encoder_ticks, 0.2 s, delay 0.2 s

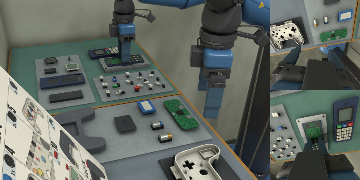R joints 15 -5 107 0 -102 7, 390 -301 28, 0 0 -100, -37 -93 0, 24. L joints -14 13 100 0 -113 -31, 494 116 110, 0 0 -100, -71 -71 0, 94. Torso joints 777. Camera 959 420 448, -56 -65 -51, -76 65 1
2224,1988,3266,2047,889,2122,24,1894,2201,3181,2048,759,1690,94,777

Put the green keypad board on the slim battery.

2226,1989,3277,2047,878,2120,24,1894,2200,3182,2048,759,1690,94,777
